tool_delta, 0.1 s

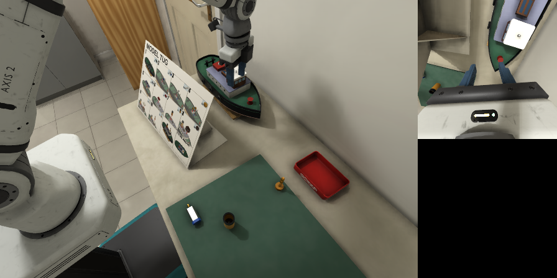R 44 451 551, -1 100 0, 62 1 78, 52. Base. Camera 675, -8 82 57, 99 10 0

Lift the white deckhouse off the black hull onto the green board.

R539537486499500515500 B500500500
